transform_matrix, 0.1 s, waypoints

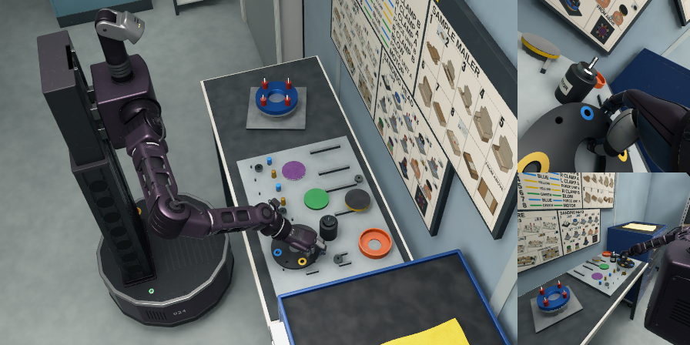R 435 -512 41, 24 -8 -97, 81 -54 24, 44, tips 13 11 104, 21 67 105, 6 67 105, -8 33 50, -18 33 44. Base. Camera 129 -1400 1577, 12 61 -78, 96 -28 -7
matrix: 0.541 0.806 0.241 0.435 0.839 -0.539 -0.078 -0.512 0.067 0.245 -0.967 0.041; gripper: 0.044; thumb: 0.013 0.011 0.104; index: 0.021 0.067 0.105; middle: 0.006 0.067 0.105; ring: -0.008 0.033 0.050; little: -0.018 0.033 0.044
base: 0.000 0.000 0.000

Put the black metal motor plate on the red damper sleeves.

matrix: 0.542 0.810 0.225 0.435 0.838 -0.540 -0.074 -0.511 0.061 0.228 -0.972 0.042; gripper: 0.029; thumb: 0.016 0.041 0.096; index: 0.019 0.051 0.102; middle: 0.005 0.051 0.101; ring: -0.008 0.034 0.048; little: -0.018 0.034 0.043
